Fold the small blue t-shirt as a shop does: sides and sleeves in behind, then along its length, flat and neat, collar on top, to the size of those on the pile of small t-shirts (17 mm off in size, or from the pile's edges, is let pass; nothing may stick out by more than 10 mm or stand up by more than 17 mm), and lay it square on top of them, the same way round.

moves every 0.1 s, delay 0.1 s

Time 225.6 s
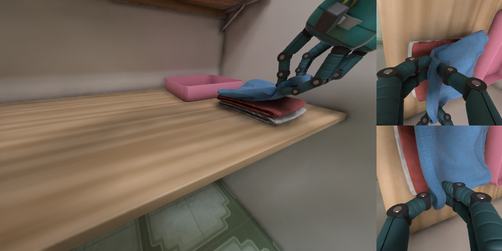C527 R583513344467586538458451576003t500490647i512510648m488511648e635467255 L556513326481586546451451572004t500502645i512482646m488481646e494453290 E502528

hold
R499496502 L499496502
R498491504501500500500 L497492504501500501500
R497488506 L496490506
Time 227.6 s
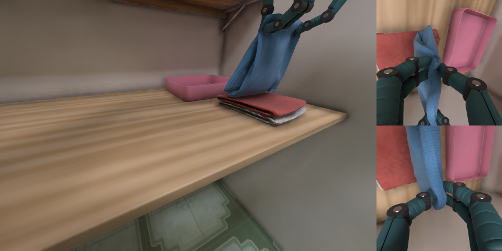C527 R574480357466584542461446575003t500490647i512510648m488511648e624461273 L545479341478584550453446570004t500502645i512482646m488481646e485435291 E502528

R491477506502501500500 L491477507
R491481504e494490506 L491482504501500500500
R490486501501501501500 L490487500501500500500
R489492497500502501500 L489492498500502500500
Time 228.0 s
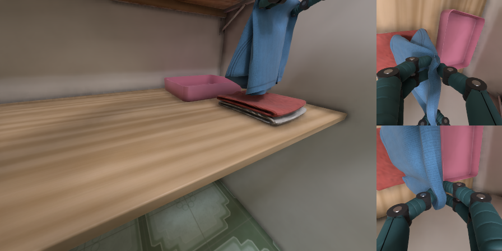C527 R570470360466583544462445574003t500490647i512510648m488511648e621457276 L541471343478583551453445569004t500502645i512482646m488481646e482431292 E502528

R488495494498503500500 L488495496499504500500
R485498490497504499500 L484498493497505499500
R483498486497505498500 L481498490497505499500
R481498482497505498500 L478498488497505499500
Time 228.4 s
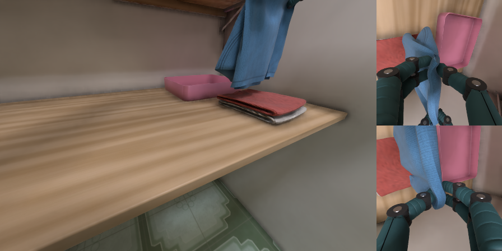C527 R564468357469585543465447578003t500490647i512510648m488511648e619455278 L534468341482584551457447573004t500502645i512482646m488481646e471428296 E502528

R479498480497505499500 L477498486497505499500
R478499479497505499500 L476498484496505499500
R478500478497504499500 L476498484496505499500e466494504
R479500477497504499500 L476498483497505498500t500492496
